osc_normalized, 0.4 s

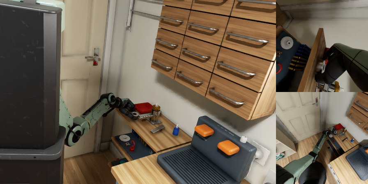R 628 -477 18, -9 -81 -58, 99 -12 1, 37, tips 19 17 148, 19 92 150, 8 54 76, -13 52 67. Base. Camera -593 -187 701, 90 -21 -38, -16 -97 16

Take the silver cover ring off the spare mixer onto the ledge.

[0.005, 0.041, 0.053, 0.000, 0.001, -0.007, 0.11, 0.005, -0.067, 0.001, 0.000, 0.079, 0.000, 0.000, -0.004, 0.045, 0.000, -0.017, 0.044, 0.000, 0.000, 0.000]
